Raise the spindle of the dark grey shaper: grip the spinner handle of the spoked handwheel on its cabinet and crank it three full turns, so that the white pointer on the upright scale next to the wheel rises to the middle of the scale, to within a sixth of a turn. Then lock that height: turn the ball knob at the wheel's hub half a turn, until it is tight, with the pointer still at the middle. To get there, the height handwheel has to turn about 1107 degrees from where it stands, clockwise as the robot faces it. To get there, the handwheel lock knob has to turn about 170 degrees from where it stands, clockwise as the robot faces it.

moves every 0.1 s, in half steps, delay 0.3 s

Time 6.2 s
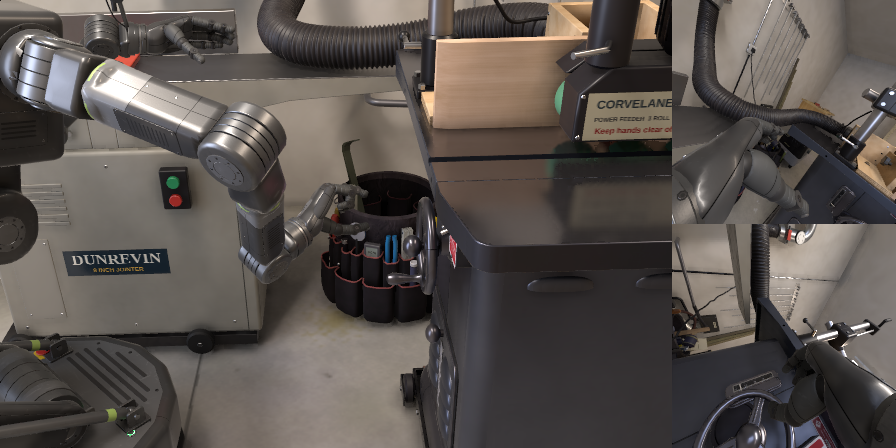C530 R508665551592526529498429571031t515516624i515578625m506544574r490540566l479539560e464601481 L435605619589532467459522412096t515512623i521394624m504394625r487393622l472396602e332652637

hold
hold
R496516496t500502500i500498500
R497540492t500505500i500495500e499532514
R499566488500500502500e495554518
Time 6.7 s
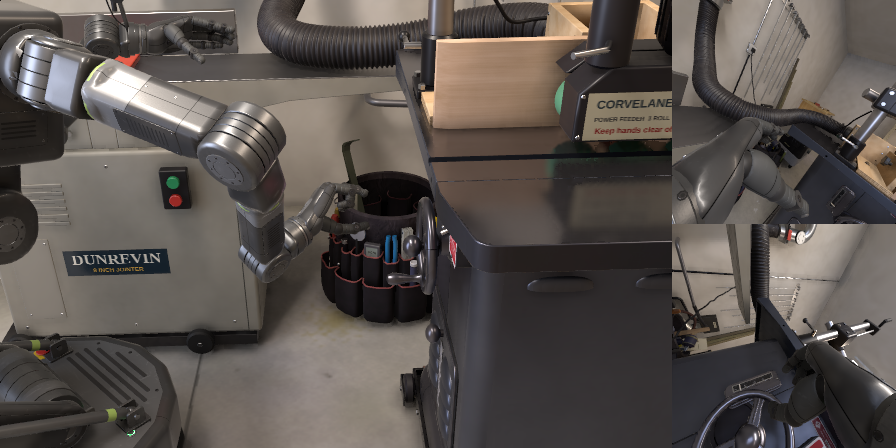C530 R508665552592526529498429571031t515516624i515578625m506544574r490540566l479539560e464600481 L435605619589532467459522412096t515512623i521394624m504394625r487393622l472396602e332652637

R501582484500498502500t500504500i500496500e489566517
R501590482500496504500t501510498i501490498m500500499r500500499l500500499e488568525
R505592482500494506500t500501500i500498500m501500500l501500500
R513588483499490510500t500508499i500492499m500500499l500500499
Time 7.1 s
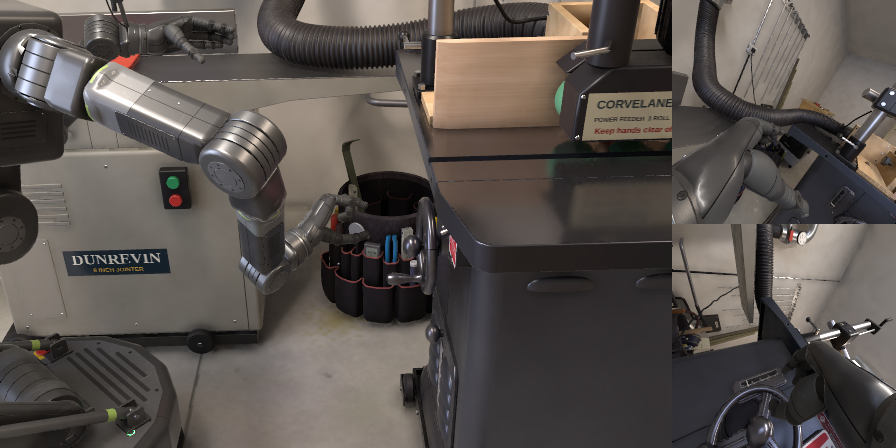C530 R508676549592527529498429571024t515520624i515574625m506544574r490540566l479539560e464609484 L435605619589532467459522411096t515512623i521394624m504394625r487393622l472396602e332652637

R521584483499488514500t499496501i499504501m500500501l500500501
R539560487499490512500
R553534494
R558512498500498502500
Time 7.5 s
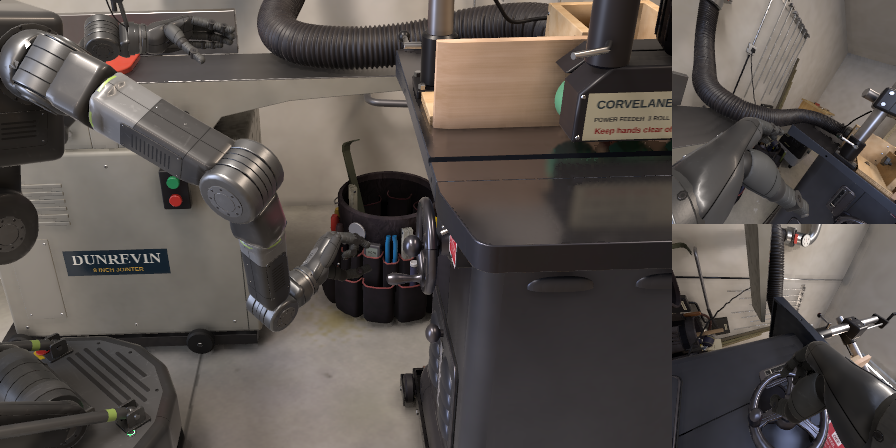C530 R511695546588532535498429571015t515526624i515568625m506543574r490540566l479539559e461622491 L435605619589532467459522412096t515512623i521394624m504394625r487393622l472396602e332652637

R554502500
R548498499
R540496501
R530496502
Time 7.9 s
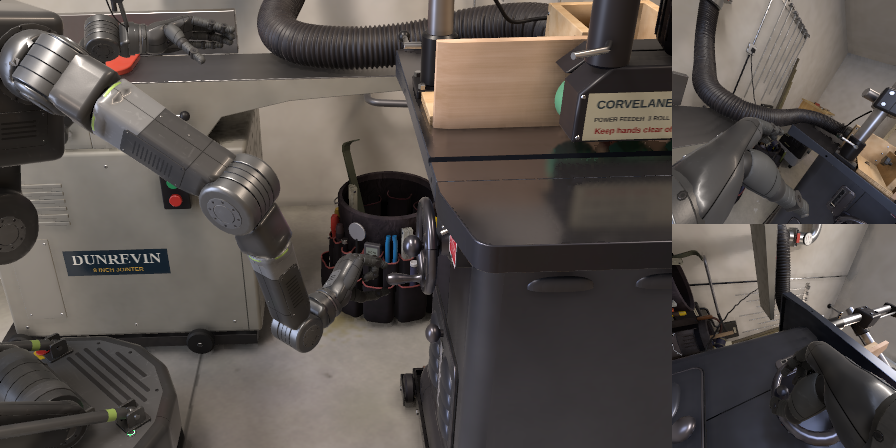C530 R520700545586535538498429570022t515522624i515572625m506543575r490540566l478539560e460627496 L435605619589532467459522412096t515512623i521394624m504394625r487393622l472396602e332652637

R520496501
R510496501
hold
hold
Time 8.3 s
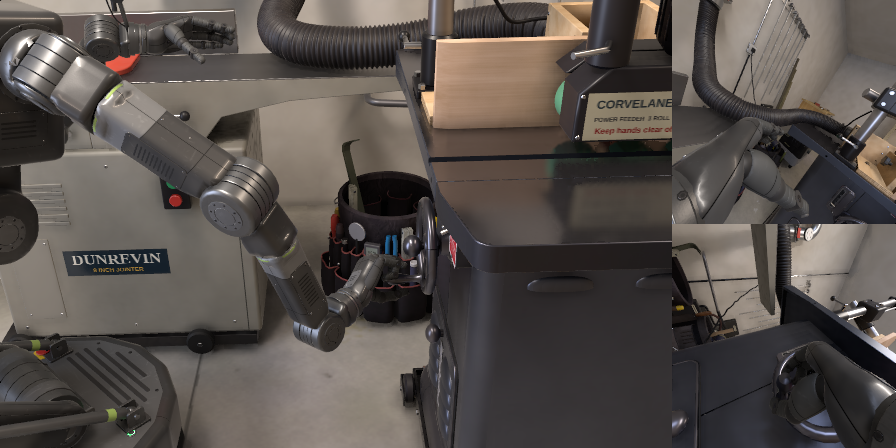C530 R528700546586535538498429571022t515522624i515572625m506543575r490540566l478539560e459629499 L435605619589532467459522412096t515512623i521394624m504394625r487393622l472396602e332652637

Rt500504500i500497500
Rt500506500i500495500
R498498500
Rt500505500i500495500
Rt500504500i500495500
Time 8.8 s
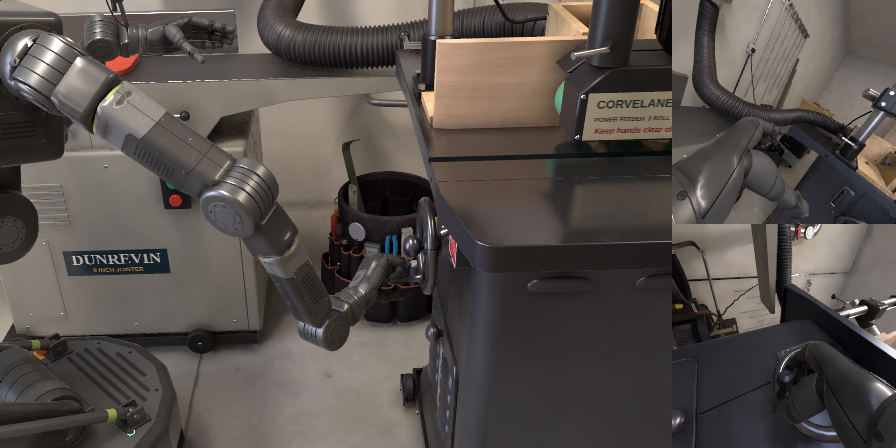C530 R529700546586535537498429571019t515523624i515571625m506543575r490540566l478539560e459629499 L435605619589532467459522412096t515512623i521394624m504394625r487393622l472396602e332652637

Rt500504500i500495500
Rt500504500i500495500
Rt500504500i500495500
Rt500504500i500495500
